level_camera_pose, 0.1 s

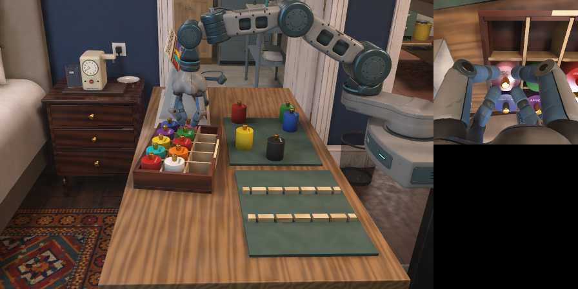R -73 498 1227, -2 100 3, -77 0 -64, 30, tips 0 -25 157, 25 0 157, 0 24 156, -24 0 156. Base. Camera 585, 1 43 90, 100 -2 0
R482625557498600503423500436030t500500500i500500500m500500500r500500500 B500500500

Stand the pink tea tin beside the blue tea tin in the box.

R482624557498600503423500436033t500499500i501500501m500501500r498500501
